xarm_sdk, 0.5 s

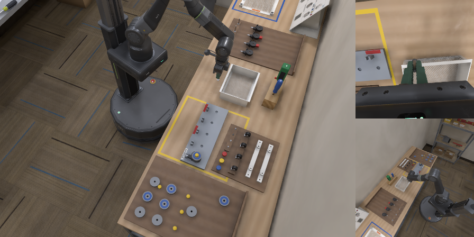R 556 116 919, -1 1 -100, -28 96 1, 7. Base. Camera 1028 -820 2189, -32 39 -86, 77 64 0
arm.set_servo_cartesian([555.7, 115.7, 918.8, 179.6, -0.4, -164.0])
arm.set_gripper_position(51)
base.move(0.0, 0.0, 0.0)

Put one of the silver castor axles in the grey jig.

arm.set_servo_cartesian([605.3, 2.5, 920.3, 179.9, -0.3, -164.1])
arm.set_gripper_position(0)
base.move(0.0, 0.1, 0.0)
